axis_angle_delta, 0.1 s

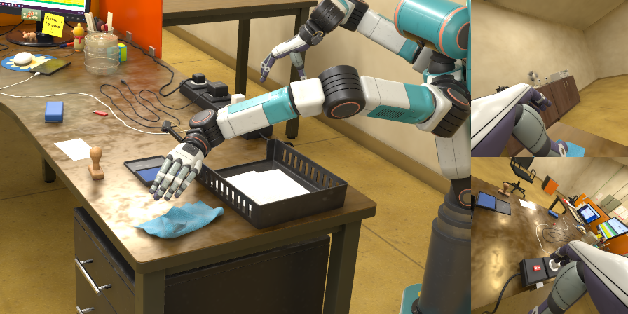R 547 80 170, -1 0 -100, 100 0 -1, 93, tips 15 -10 122, 21 103 119, 4 105 123, -13 105 119, -28 101 98. L 686 691 88, 31 60 -74, 24 -80 -55, 70, tips 15 -5 122, 21 -90 123, 4 -90 123, -13 -91 119, -27 -90 104. Camera 167 2120 858, 22 -89 -41, -96 -26 5

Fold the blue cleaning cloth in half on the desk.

right position: 0.0 0.0 0.1; rotation: 0.31 -0.93 -0.19 0.1
left position: -1.0 -0.7 0.5; rotation: -0.38 0.55 -0.75 9.4; gripper: 7.0; thumb: 0.0 0.0 0.0; index: 0.0 0.0 0.0; middle: 0.0 -0.1 0.0; ring: 0.0 0.0 0.0; little: 0.0 0.0 0.0
